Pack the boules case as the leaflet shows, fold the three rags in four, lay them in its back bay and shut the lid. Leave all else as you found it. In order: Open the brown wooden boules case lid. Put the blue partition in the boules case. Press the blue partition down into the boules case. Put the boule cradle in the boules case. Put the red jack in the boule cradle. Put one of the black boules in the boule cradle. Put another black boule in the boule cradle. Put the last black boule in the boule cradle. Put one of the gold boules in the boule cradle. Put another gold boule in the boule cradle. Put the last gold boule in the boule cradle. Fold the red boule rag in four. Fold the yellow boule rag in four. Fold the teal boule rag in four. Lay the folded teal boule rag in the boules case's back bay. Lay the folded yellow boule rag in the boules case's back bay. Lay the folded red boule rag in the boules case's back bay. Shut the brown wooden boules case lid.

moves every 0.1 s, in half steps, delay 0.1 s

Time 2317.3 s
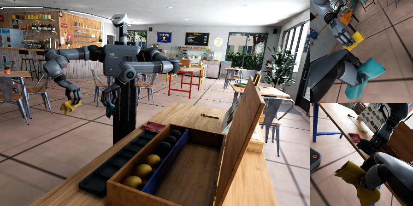C516 R382584529501600499599499489003t517540621i525560624m506561623r487557621e321524611 L434586528499600500600501500002t518460622i525442624m506442624r487447621e526529577

B500500455
B500500462
B500500468
R504498499 L504500499 B500500475
B500500483
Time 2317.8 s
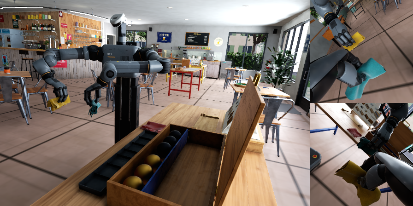C516 R362584539501600498596499474003t517540621i525559624m506561623r487557621e314524628 L414586531499600500599501485002t518460622i525442624m506442624r487447621e514529566

R504500499 B500500491
B501500497
B505500500
L502500499 B511500501
B518500501
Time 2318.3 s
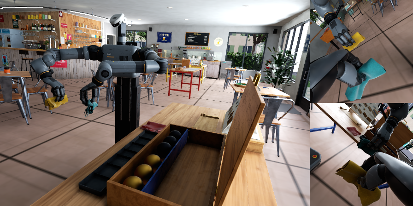C516 R360584540500600498596499471003t517540621i525560624m506561623r487557621e313524627 L411585530499600500598501482002t518460622i525442624m506442624r487447621e512529563

B524500501
R499502496 B530500501
B536500500
B541500500
B546500500
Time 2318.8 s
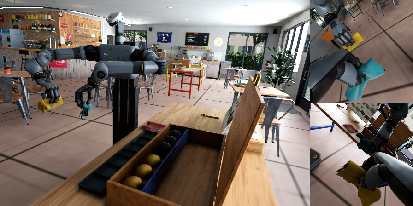C516 R356584524500600498596499471003t517540621i525560624m506561623r487557621e310524611 L407585515499600500598501483002t518460622i525442624m506442624r487447621e508529546

B551500500
B556500500
B560500500
B562500500
B565500500
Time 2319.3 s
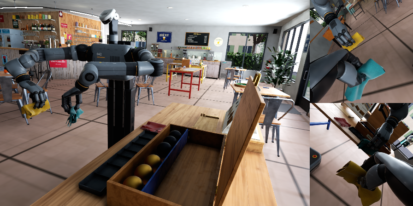C516 R350584496500600498596499471003t517540621i525560624m506561623r487557621e303524581 L401586486499600500598501483002t518460622i525442624m506442624r487447621e501529517

B568500499
B570500499
B570499500
B570500500
B569500501
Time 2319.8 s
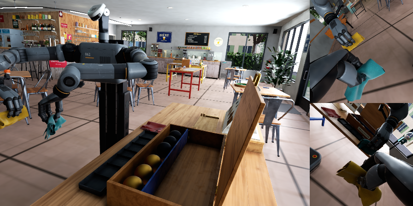C516 R341584460500600499596499471003t517540621i525560624m506561623r487557621e295524545 L392586450499600500598501482002t518460622i525442624m506442624r487447621e493529480

B569500501
B568500499
B566500500
B563500500
B559500500
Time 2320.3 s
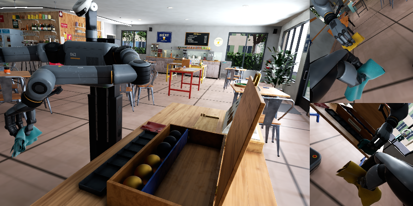C516 R333584424501600499596499471003t517540621i525560624m506561623r487557621e287524510 L384586415499600500598501482002t518460622i525442624m506442624r487447621e485529446

B555500500
B551500500
B547500500
B542500499
B537500500
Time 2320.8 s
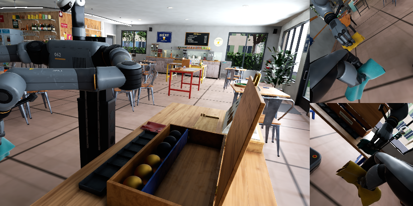C516 R327584397501600499596499471003t517540621i525560624m506561623r487557621e281524484 L378586387499600500598501482002t518460622i525442624m506442624r487447621e479529419

B531500500
B525500500
B519500500
B513500500
hold
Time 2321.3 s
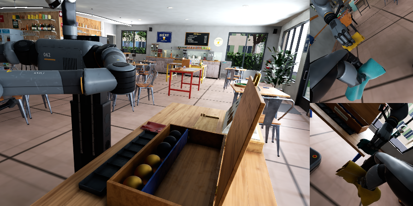C516 R324584383501600499596499471003t517540621i525560624m506561623r487557621e278524472 L375586374499600500598501482002t518460622i525442624m506442624r487447621e476529407

B501500502
B500500507
B500500516
B500500525
R503500497 L503502497500498500500 B500500533
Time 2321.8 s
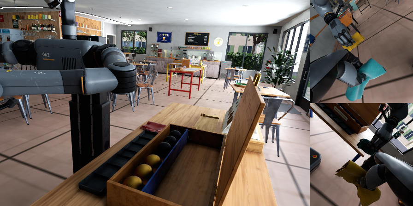C516 R327584381501600498597499474003t517540621i525560624m506561623r487557621e279524467 L378585373499600500599501485002t518460622i525442624m506442624r487447621e480529410

B500500539
B500500545
L503498503 B500500551
R502500499 B500500556
B500500563
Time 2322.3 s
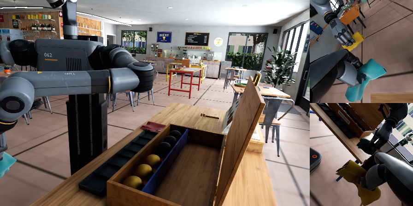C516 R349584370501600499599499490003t517540621i525560624m506561623r487557621e288524446 L401586370499600500600501502002t518460622i525442624m506442624r487447621e496529425

B500500568
R503498501 B500500572
B500500576
R501498502500498500500 B500500580
B500500583
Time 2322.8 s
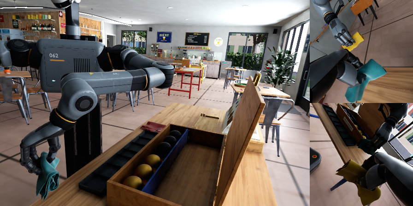C516 R387584361501600499599499516003t517540621i525560624m506561623r487557621e309524417 L437586374499600500596501528002t518460622i525442624m506442624r487447621e515529453

L503500501 B500500585
Le503490501 B500500586
B500500587
B500500586
B500500585
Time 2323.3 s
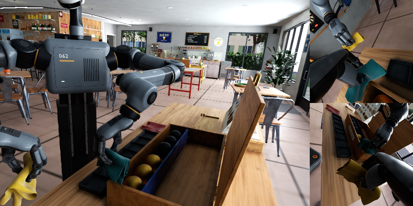C516 R434584363501600499588499547003t517540621i525560624m506561623r487557621e343524392 L477586392499600499582501557002t518460622i525442624m506442624r487447621e527527491

B500500584
B500500581
B500500579
B500500574
B500500570
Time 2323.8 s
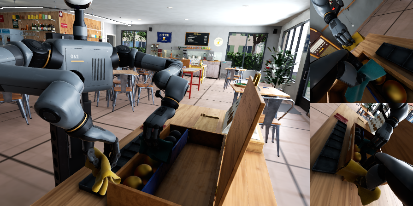C516 R476584379501600500570499571003t517540621i525560624m506561623r487557621e379524380 L509586419500600499562501579002t517460622i525442624m506442624r487447621e527527528

B500500565
L499498498 B500500560
B500500555
L497500499 B500500548
R497500499 L497500499 B500500541
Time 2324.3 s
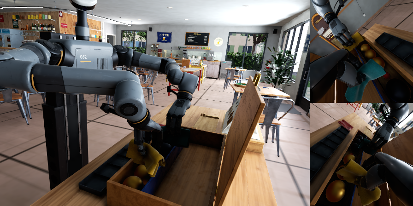C516 R503584399501600500552499585003t517540621i525560624m506561623r487557621e408524378 L526586445500600499542501591002t517460622i525442624m506442624r487447621e519527554

B500500534
B500500527
B500500520
R499500498500502500500 L499500498 B500500512
R497500497 L499500496 B500500505
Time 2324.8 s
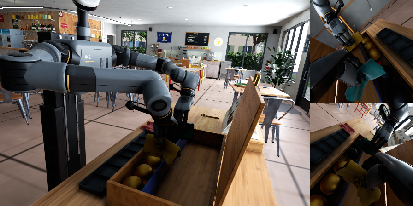C516 R514584410501600500543499590003t518540621i525560624m506561623r487557621e420524379 L532586459500600499532501595002t517460622i525442624m506442624r487447621e515527564

hold
hold
hold
hold
hold
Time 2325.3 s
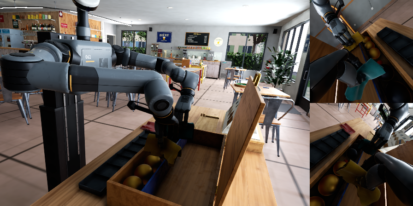C516 R514584410501600500543499590003t518540621i525560624m506561623r487557621e419524378 L532586459500600499532501595002t517460622i525442624m506442624r487447621e515528564

hold
hold
hold
hold
R505500492
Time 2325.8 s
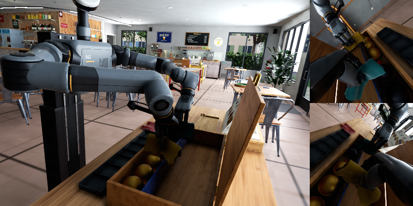C516 R514584410501600500543499590003t518540621i525560624m506561623r487557621e419524378 L532586459500600499532501595002t517460622i525442624m506442624r487447621e515527564

R514500480
R523502464
R530506453
R534506447
R535506443
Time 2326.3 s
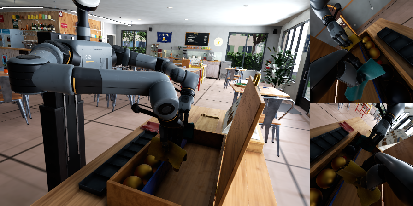C516 R520585401501600501543499590003t518540621i525560624m506561623r487557621e426527381 L532586459500600499532501595002t517460622i525442624m506442624r487447621e515527564

R535504443
R534506447
R529520456
R521534465
R510550481
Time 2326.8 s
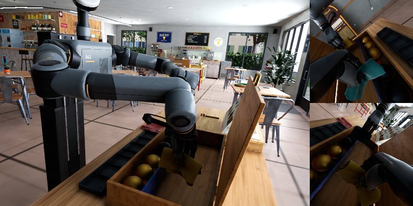C516 R528589388501600501543499590003t518540621i525560624m506561623r487557621e437530386 L532586459500600499532501595002t517460622i525442624m506442624r487447621e515527564

R504560492
R498564494e511520513
R497564492e512518515
R498554494
R499544498
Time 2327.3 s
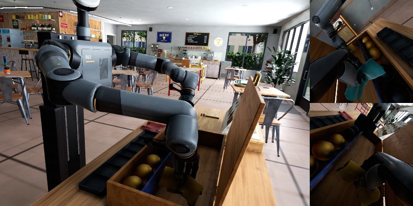C516 R529605385501600501543499590003t518540621i525560624m506561623r487557621e442536391 L532586459500600499532501595002t517460622i525442624m506442624r487447621e515528564

R500526500
R503514503
R505510509
R505510513
R505510513
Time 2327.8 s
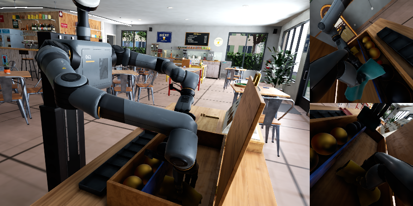C516 R529611386501600500543499590003t518540621i525560624m506561623r487557621e444538393 L532586459500600499532501595002t517460622i525442624m506442624r487447621e515528564

R505510513
R505512513
R505512513
R504512511
R503512509
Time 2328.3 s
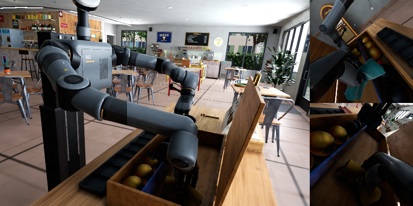C516 R531614390501600500543499590003t518540621i525560624m506561623r487557621e445540394 L532586459500600499532501595002t517460622i525442624m506442624r487447621e515528564

R502512510
R502512510
R503508509
R503504508
hold
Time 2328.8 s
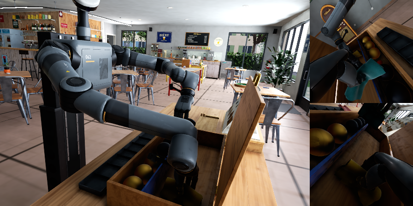C516 R532617392501600500543499590003t518540621i525560624m506561623r487557621e445541395 L532586459500600499532501595002t517460622i525442624m506442624r487447621e515528564

hold
R500500500
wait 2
R499502498
R499504496
R498506494
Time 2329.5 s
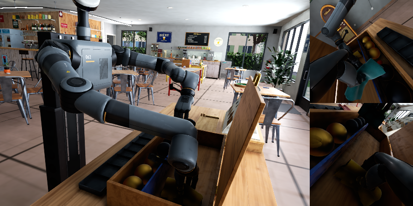C516 R532617392501600500543499590003t518540621i525560624m506561623r487557621e446542396 L532586459500600499532501595002t517460622i525442624m506442624r487447621e515528564

R498508494
R498510494
R498510494
R499510496
R499508498
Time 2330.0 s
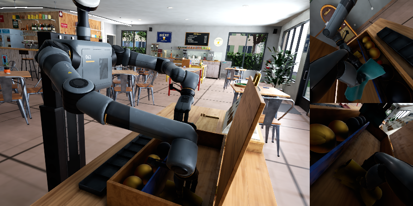C516 R531620390501600500543499590003t518540621i525560624m506561623r487557621e447542397 L532586459500600499532501595002t517460622i525442624m506442624r487447621e515528564

R499506498
R499504498
hold
hold
R499502498
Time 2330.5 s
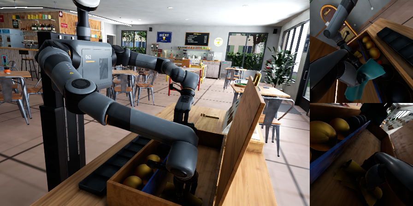C516 R531621390501600500543499590003t518540621i525560624m506561623r487557621e448543398 L532586459500600499532501595002t517460622i525442624m506442624r487447621e515528564

R499504498
R500504500
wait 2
Rt501507497
Rt500501500i500498499m500499500r500503500
Rt499493502i500502501m500502501r499505500
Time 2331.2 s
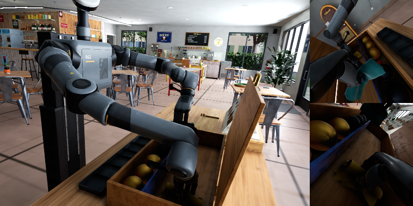C516 R531621390502600500543499590004t517540622i525560624m506561624r487557621e448543399 L532586459500600499532501595002t517460622i525442624m506442624r487447621e515528564

Rt499491502i500504501r499506500
Rt500487502i501507501m500506501r499507500
Rt500488501i501507501m500506501
Rt500490500i501506500m500505500
Rt500493500i500504500m500503500
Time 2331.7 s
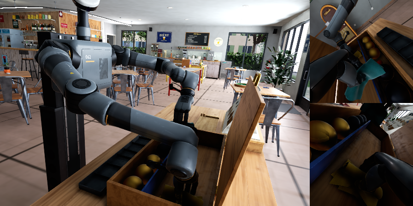C516 R531621390502600500543499590024t517526624i525566625m506567625r486566621e448543399 L532586459500600499532501595002t517460622i525442624m506442624r487447621e515528564

Rt500493500i501506500m500505500r500503500
Rt500494500m500505500
Rt500492500i501508500m500508500r500505500
hold
Rt500493500i501508500m500508500r499506500
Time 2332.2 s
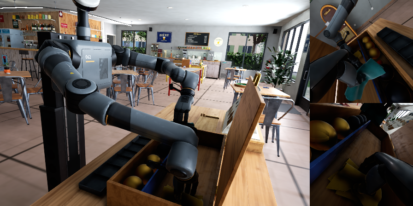C516 R531621390502600500543499590041t517517623i526574624m506575624r485571621e448543399 L532586459500600499532501595002t517460622i525442624m506442624r487447621e515528564

Ri501506500
Rt500493500i501508500m500507501r499506500
Rt500495500
Rt500494499i501507499m500507500r500505500
Rt500496500
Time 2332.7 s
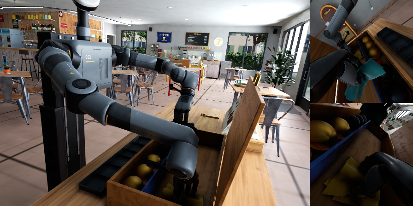C516 R531621390502600500543499590057t517509623i527584624m506583625r485579621e448543399 L532586459500600499532501595002t517460622i525442624m506442624r487447621e515528564

Rt500500501i500502500m500503500r500501500
Rt500509500i500495501m500497500r500497500
Rt501516499i499490501m500494500
Rt501519498i499489500m500493500
Ri499491500m500494500r500498500
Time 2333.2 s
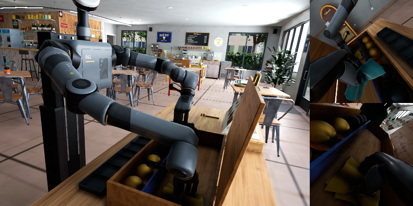C516 R531621390502600500543499590041t517522623i526578625m506580624r485577621e448543399 L532586459500600499532501595002t517460622i525442624m506442624r487447621e515528564

Rt500506500m500495500r500495500
Rt500500501m500495500r501494500
Ri500498500m500496500r501494500
Rm500497500r500495500
Rt500498500i500498500m500498500r500496500
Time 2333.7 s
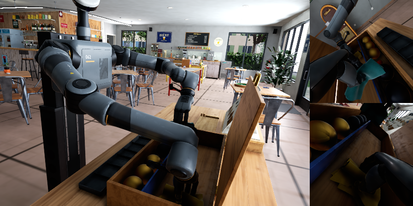C516 R531621390502600500543499590030t517527623i526573625m506573624r485570621e448543399 L532586459500600499532501595002t517460622i525442624m506442624r487447621e515528564

hold
Rt499496501i500501500m500501501r500501500
Rt499490501i501507500m500507501r499509500
Rt500485501i501511500m500511500r499515500
Rt500486500i501510500m500511500
Rt500489500i501508500m500508500r499508499
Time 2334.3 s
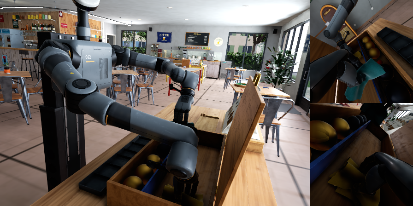C516 R531621390502600500543499590048t517515624i527580625m506580624r485579622e448543399 L532586459500600499532501595002t517460622i525442624m506442624r487447621e515528564

Rt500492499m500505500
Ri500503500m500504500
Rt500496500i500503500m500504500r500502500
Rt500495500i500505500m500505500r500503500
Rm500505500
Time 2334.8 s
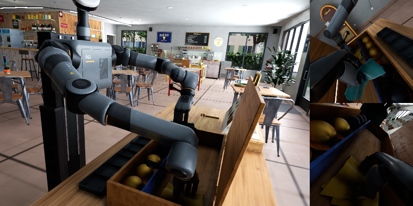C516 R531621390502600500543499590065t517505623i527587625m506587624r484585621e448543398 L532586459500600499532501595002t517460622i525442624m506442624r487447621e515528564

Rt500495500i501506500m500507501r500505500
R500502500m500506501
Rt500494500i501507499m500508500r500505500
Rm500507500
Rt501493500i501507500m500509500r500505500
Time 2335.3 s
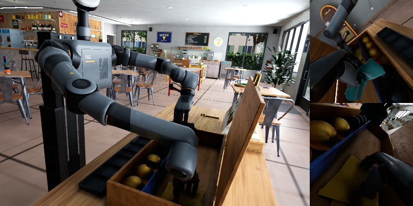C516 R531621390502600500543499590080t517498623i528595624m506595624r483591621e448543399 L532586459500600499532501595002t517460622i525442624m506442624r487447621e515528564

Rt501495500i500501501
Rt501493499i500501501m500510500r499506500
Ri500499500
Rm500506499
Rt499503501i500499500m500499500r500497500
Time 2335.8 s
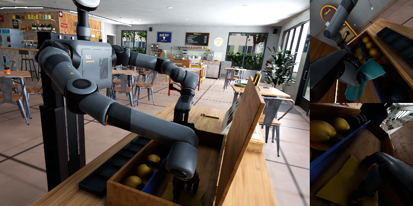C516 R531622390502600500543499590095t518491623i528598625m506606624r483599621e448543399 L532586459500600499532501595002t517460622i525442624m506442624r487447621e515528564

Rt499512502i500496501m500495500
Rt500518503i500493502m500493501
Rt500518502i500493501m500494501
Rt500511501r500499500
Rt500504500i500499500m500499500
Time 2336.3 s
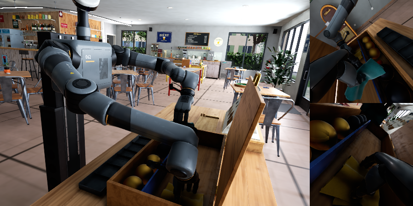C516 R531621390501600500543500590074t517505625i528591626m506599625r483595621e448543399 L532586459500600499532501595002t517460622i525442624m506442624r487447621e515528564

Rt500499500i500502500r500498500
Rt500497499i500503499
Rt500497499
Rt500496499i500502499
Ri500501500r500498500
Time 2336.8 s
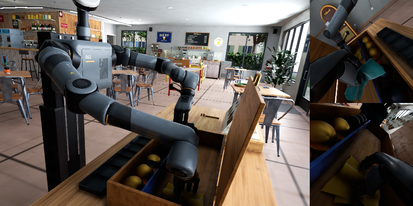C516 R531621390501600500543500590076t516504624i528594625m506598625r483594621e448543399 L532586459500600499532501595002t517460622i525442624m506442624r487447621e515528564

hold
Rr500498500
hold
Rt501498500
Rt501496500i500502500m500501500r500502500
Rt500493500i500505500m500502500r499507500
Rt500492499i501507499m500503499r499509500
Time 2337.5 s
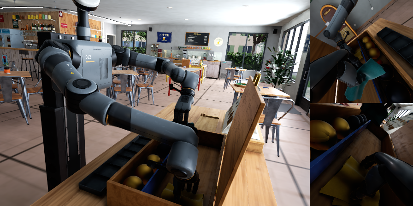C516 R531621390501600500543500590084t517498624i528597625m506599625r483594621e448543399 L532586459500600499532501595002t517460622i525442624m506442624r487447621e515528564

Rt500494499m500503500r499508500
Rt501495499i500502500m500502500
Rt501495499i500502500m500502500r500503500
Rt501495499i500502500m500503500r500503500
Rt500496499
